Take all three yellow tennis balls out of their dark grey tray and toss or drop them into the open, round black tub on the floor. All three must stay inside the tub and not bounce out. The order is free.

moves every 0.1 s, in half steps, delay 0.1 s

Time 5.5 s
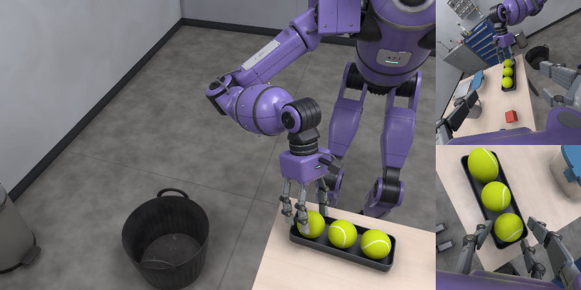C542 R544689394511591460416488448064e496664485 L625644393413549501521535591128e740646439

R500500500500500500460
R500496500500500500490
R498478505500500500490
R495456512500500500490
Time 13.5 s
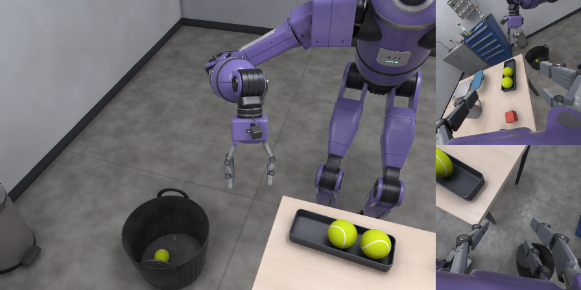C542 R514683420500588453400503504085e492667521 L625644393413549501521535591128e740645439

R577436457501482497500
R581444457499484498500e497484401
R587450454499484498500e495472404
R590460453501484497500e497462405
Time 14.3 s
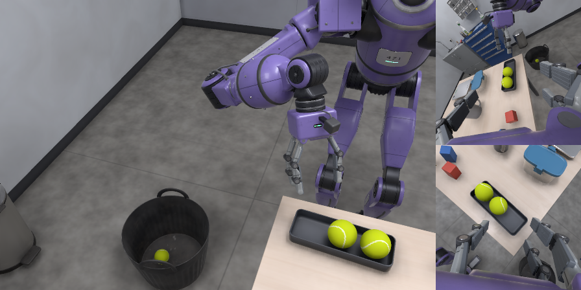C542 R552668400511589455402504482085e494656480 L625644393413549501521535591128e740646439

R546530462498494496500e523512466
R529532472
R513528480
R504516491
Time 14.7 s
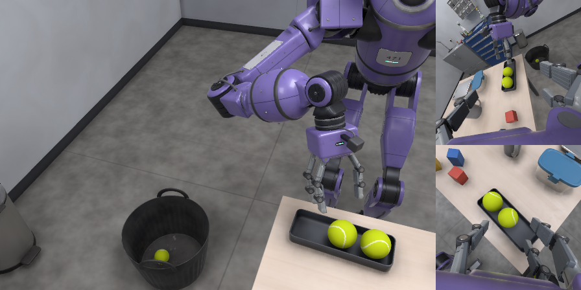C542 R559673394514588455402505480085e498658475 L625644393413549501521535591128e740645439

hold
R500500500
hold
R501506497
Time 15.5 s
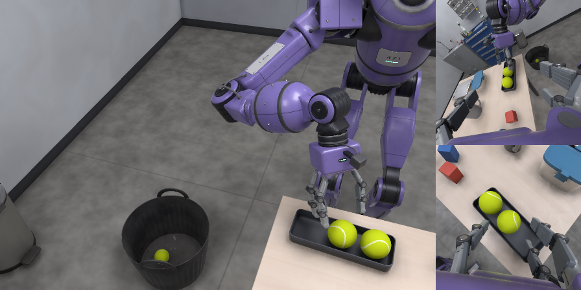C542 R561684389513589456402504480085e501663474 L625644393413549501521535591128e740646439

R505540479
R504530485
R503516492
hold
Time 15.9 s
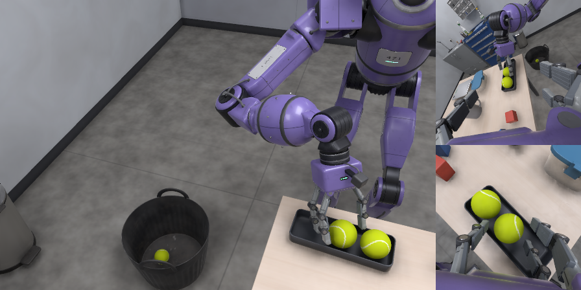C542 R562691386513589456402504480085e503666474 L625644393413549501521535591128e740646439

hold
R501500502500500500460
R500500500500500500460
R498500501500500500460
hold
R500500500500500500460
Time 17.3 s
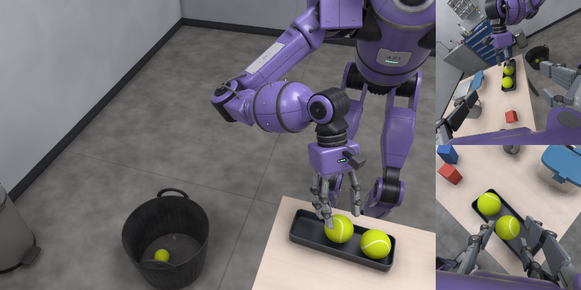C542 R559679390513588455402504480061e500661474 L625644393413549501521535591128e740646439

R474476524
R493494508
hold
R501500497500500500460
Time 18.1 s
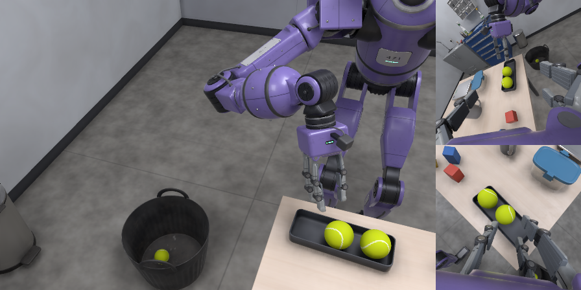C542 R553672395514589455402505479033e495657478 L625644393413549501521535591128e740646439

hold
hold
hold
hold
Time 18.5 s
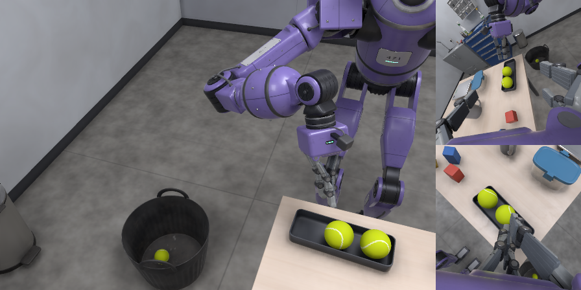C542 R553672395514589455402505479000e495657478 L625644393413549501521535591128e740646439

hold
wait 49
R510508493500500500540
R519514488500500500540
R519514488500500500540
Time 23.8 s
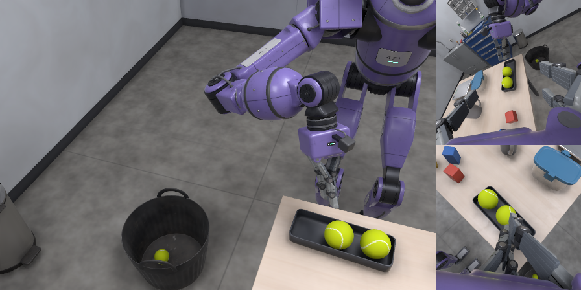C542 R555674394514589456402505480000e497658477 L625644393413549501521535591128e740646439

R513510491500500500540
R509506496500500500540
R504502498500500500540
R500500500500500500540
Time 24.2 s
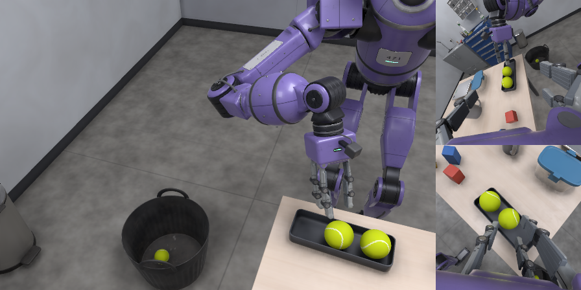C542 R557675393513589456402505480060e498659475 L625644393413549501521535591128e740646439

R500500500500500500526
hold
hold
R503526487
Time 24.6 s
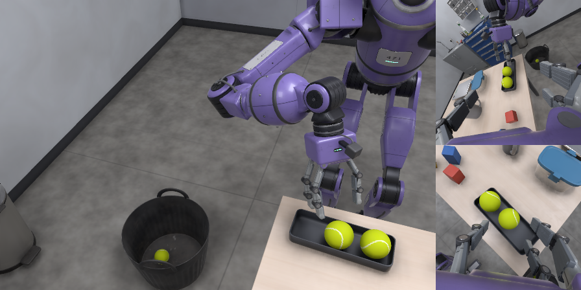C542 R557675393513589456402504480086e498659475 L625644393413549501521535591128e740646439

R507550474497500499500
R507558470
R507552474
R505542479
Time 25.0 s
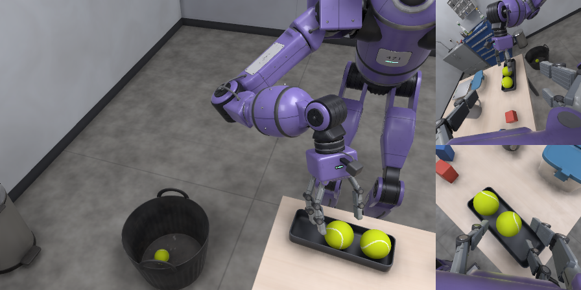C542 R559685387514588455402505479086e500663475 L625644393413549501521535591128e740646439

R505532484
R503518492500500500500
hold
hold
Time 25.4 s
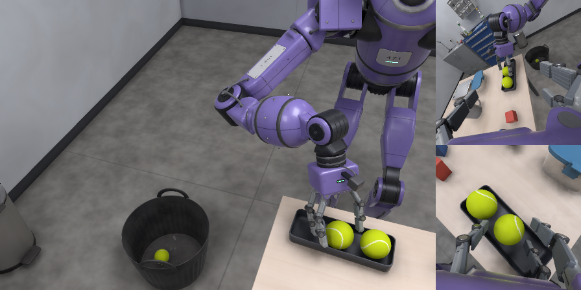C542 R560691385514588455402505479086e503666475 L625644393413549501521535591128e740646439

R500500500500500500460
R500500500500500500460
R500500500500500500460
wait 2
R500500500500500500460
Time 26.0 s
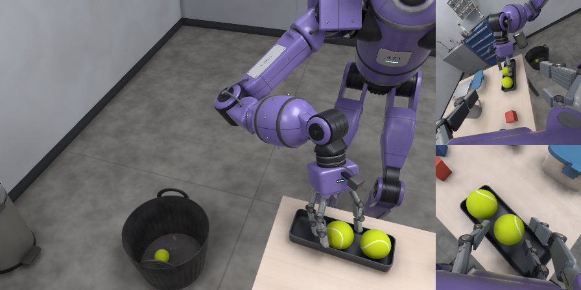C542 R560691385514588455402505479074e502666475 L625644393413549501521535591128e740646439

R500500500500500500460
R500500500500500500490
R500496500500500500490
R496478506500500500490
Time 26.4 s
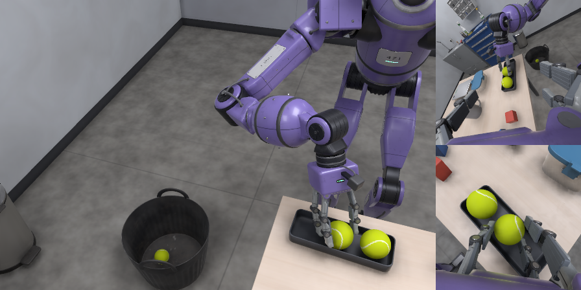C542 R560691385514588455402505479059e502666475 L625644393413549501521535591128e740646439

R493456513
R487442520
R480438528
R467442537
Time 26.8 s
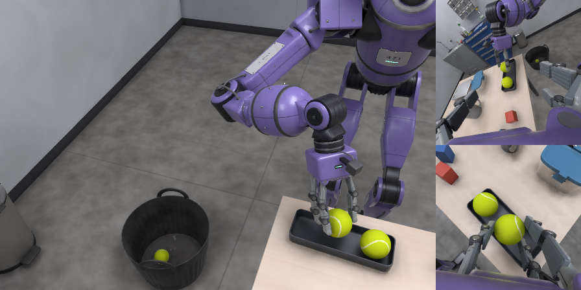C542 R557679389514588455402505479059e499660475 L625644393413549501521535591128e740646439

R462452539
R474472524
hold
hold
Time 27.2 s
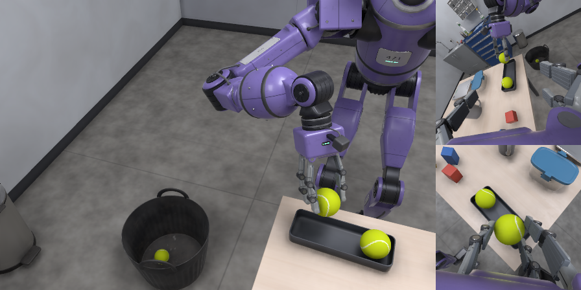C542 R551672394514588455402505479059e494656480 L625644393413549501521535591128e740646439

hold
R465502524500504500500
R429506547500508500500
R413510559498510501500
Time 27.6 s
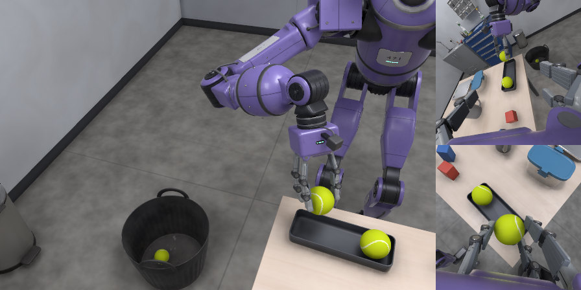C542 R546673397513588455402505481059e493655483 L625645392413549501521535591128e740646439

R411516563500512500500e471486608 L498500501
R412522562501514502500
R414530561501516502500 L500500500
R416536560499516503500
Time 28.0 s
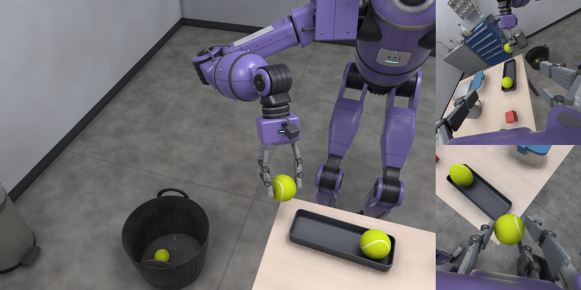C542 R527677411508588453401504491059e486652507 L625644393413549501521535591128e740646439

R418542559499518503500
R422550559501518502500e513510594
R428558558501520502500e522522585
R431566555499520503500
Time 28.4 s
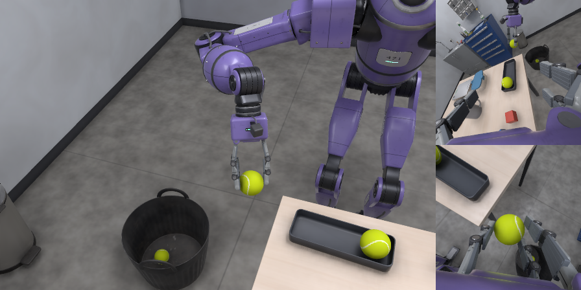C542 R509687424502588452400504504059e486651530 L625644393413549501521535591128e740646439

R435572553499520503500
R439576553501520502500
R443578551501522502500
R443578551499522503500
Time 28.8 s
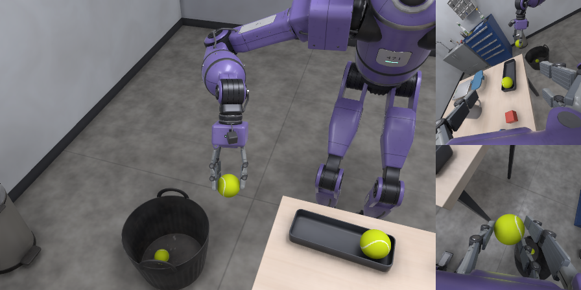C542 R493705437492587452402503521059e495659550 L625644393413549501521535591128e740646439

R445578550499522503500
R445580552501522502500
R445582552501520502500
R445580550499520503500
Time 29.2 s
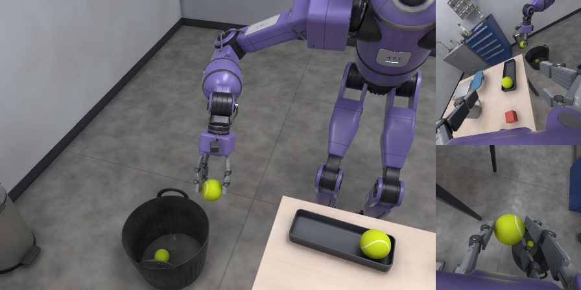C542 R481723448484587454407502536059e504665560 L625644393413549501521535591128e740646439

R446580549499522503500
R447582551501522502500
R448582548501520502500
R448580548498520501500
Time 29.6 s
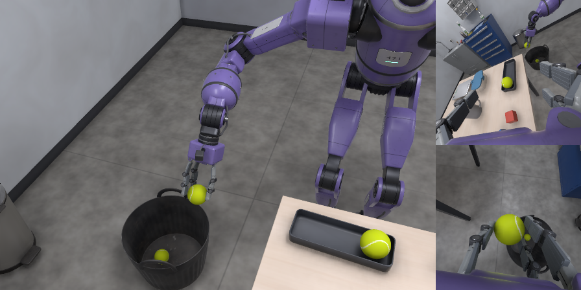C542 R470738458477587456413501549059e510670564 L625644393413549501521535591128e740646439

R446580549498520501500
R446582549499518503500
R447582547499518503500
R450580547501518502500
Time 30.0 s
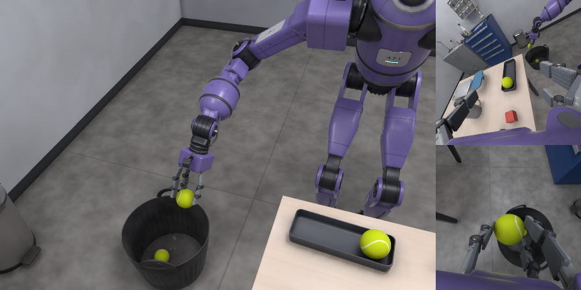C542 R456759471469586460421501562059e517678564 L625644393413549501521535591128e740646439

R448580548501516502500
R449580546499514503500
R451578545498514501500
R455570540500512500500
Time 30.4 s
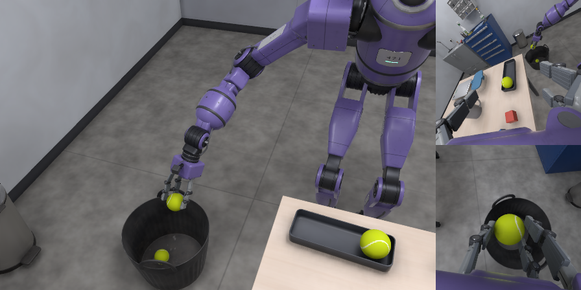C542 R445777481464586463429501570059e518683558 L625644393413549501521535591128e740646439

R459560534501510502526
R469550527501506502500
R479538520500504500500
R487518509
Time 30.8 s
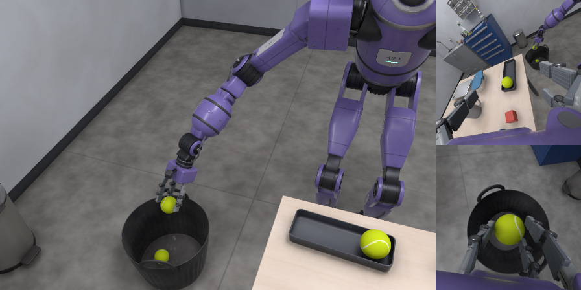C542 R438788488462586465432500574075e516685551 L625644393413549501521535591128e740646439

hold
R499500498
hold
hold
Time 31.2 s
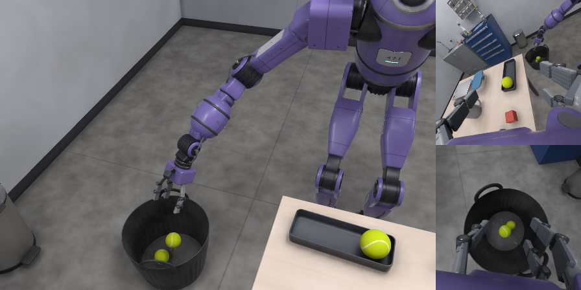C542 R437788488462586465432500574085e515685550 L625644393413549501521535591128e740646439

hold
hold
R518474482500498500500
R538444463500494500500
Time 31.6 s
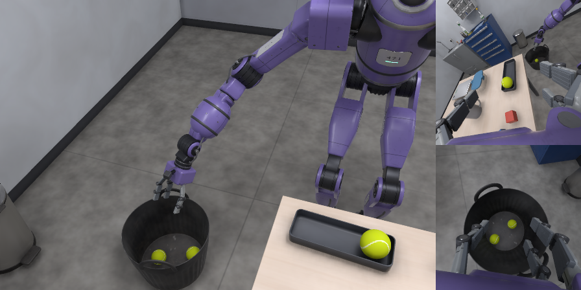C542 R437788488462586465432500574086e515685550 L625644393413549501521535591128e740646439

R546426454500492500500
R551422450501492497500
R551422445501490497500
R551420445499488498500
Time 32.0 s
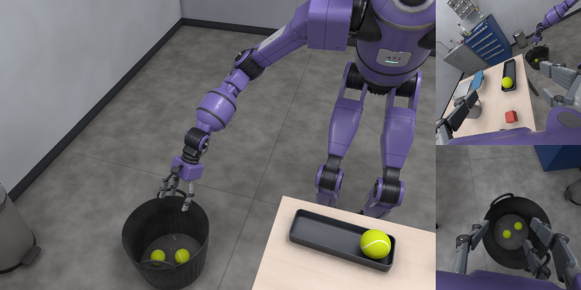C542 R449770476465586463428500569085e518682560 L625644393413549501521535591128e740646439

R554420446499486498500
R553418445499486498500
R551420445501486497500
R553420445501484497500
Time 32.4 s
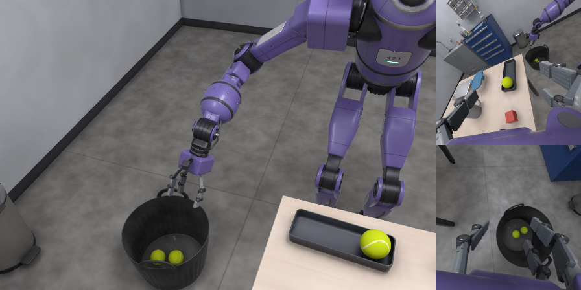C542 R459754466468586460422500563085e517679563 L625644393413549501521535591128e740646439

R555420445500484496500
R555420445498484496500
R555420445499484498500
R555420445501484497500
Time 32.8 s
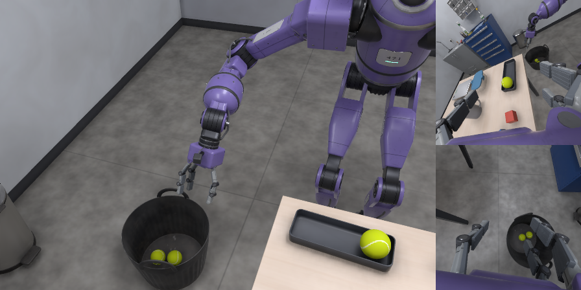C542 R473734453475587457415501553085e510674561 L625644393413549501521535591128e740646439

R555422445501482497500
R557422444500482496500
R558422446500482496500
R558422446501482497500
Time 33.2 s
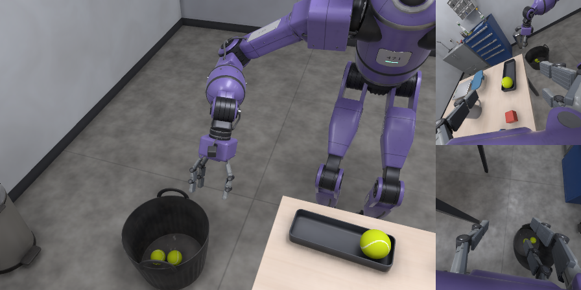C542 R484719443481587455410503543086e505670556 L625644393413549501521535591128e740646439

R561424447501482497500
R563424446501482497500
R563424446501482497500
R563426448500484496500
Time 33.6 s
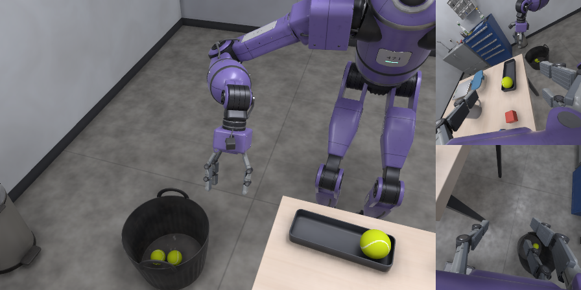C542 R497702432488588454405504531086e497666544 L625644393413549501521535591128e740646439

R564428450500484496500
R567430451501482497500
R572432451499482498500
R574436452499484498500
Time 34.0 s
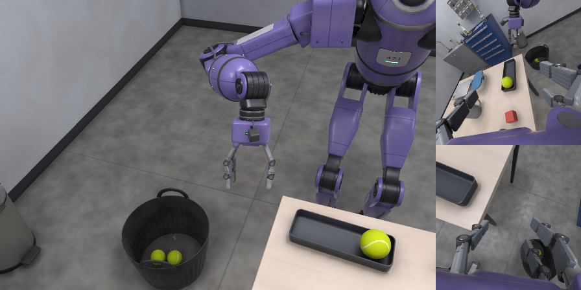C542 R514685419496588453402505517085e489660523 L625644393413549501521535591128e740646439

R580442453501484497500
R585448455500484496500
R590454457500486496500
R594460460499486498500e520504396
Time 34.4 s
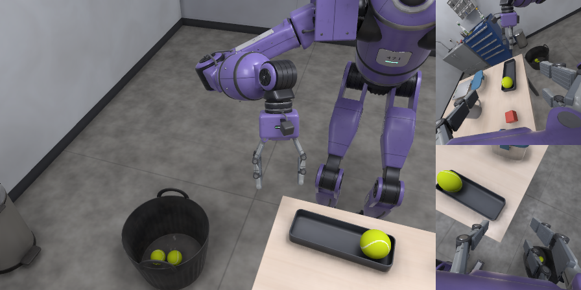C542 R530674411502588453401507508085e488657507 L625644393413549501521535591128e740645439

R596464459499486498500e526502395
R597470456500486496500e520478402
R596478454501486497500e526476404
R596488454499488498500
